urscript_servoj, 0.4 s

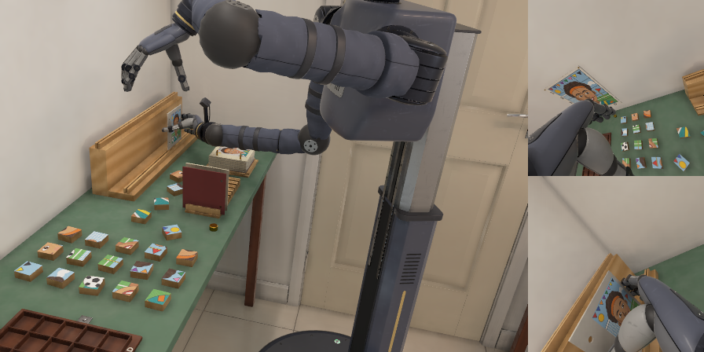R joints -3 9 26 84 -71 -34 167, 481 -594 894, 90 -38 -22, -39 -92 0, 96, tips 16 -21 118, 21 113 119, 4 110 123, -13 111 120, -28 104 102. L joints 99 16 -85 106 64 -94 88, 508 -29 1182, 0 0 -100, -100 0 0, 96, tips 15 12 123, 21 -106 124, 4 -106 125, -13 -107 122, -28 -104 102. Torso joints 794. Base. Camera 466 1025 1470, -17 -89 -42, -98 15 8
servoj([-0.0554, 0.1525, 0.4490, 1.4652, -1.2305, -0.5978, 2.9069]) # right
rq_move(0) # right
set_thumb([0.016, -0.021, 0.118]) # right
set_index([0.021, 0.113, 0.119]) # right
set_middle([0.004, 0.110, 0.123]) # right
set_ring([-0.013, 0.111, 0.120]) # right
set_little([-0.028, 0.104, 0.102]) # right
servoj([1.7345, 0.2724, -1.4865, 1.8450, 1.1106, -1.6443, 1.5353]) # left
rq_move(0) # left
set_thumb([0.015, 0.012, 0.123]) # left
set_index([0.021, -0.106, 0.124]) # left
set_middle([0.004, -0.106, 0.125]) # left
set_ring([-0.013, -0.107, 0.122]) # left
set_little([-0.028, -0.104, 0.102]) # left
set_torso([0.794])
set_base([0.000, 0.000, 0.0000])

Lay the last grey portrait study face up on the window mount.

servoj([-0.1622, 0.1412, 0.4536, 1.6887, -0.9409, -0.6967, 2.5813]) # right
set_thumb([0.014, -0.016, 0.119]) # right
set_index([0.021, 0.106, 0.122]) # right
set_middle([0.004, 0.105, 0.124]) # right
set_ring([-0.012, 0.106, 0.121]) # right
servoj([1.7346, 0.2727, -1.4863, 1.8458, 1.1105, -1.6444, 1.5358]) # left
set_base([0.000, 0.000, 0.0001])
